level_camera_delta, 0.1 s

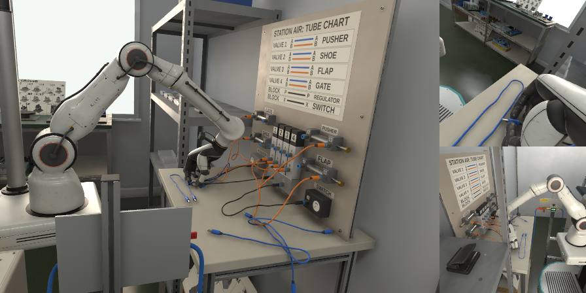R -78 452 1146, -18 96 -20, -57 6 82, 0, tips 25 51 155, 26 80 157, 9 62 105, -14 57 94, -30 56 85. Base. Camera 1311, 2 24 97, 100 -8 0

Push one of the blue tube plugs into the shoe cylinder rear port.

R500501500500500500500t500503498i500497498m500500500r500500498l500500499 B500500500
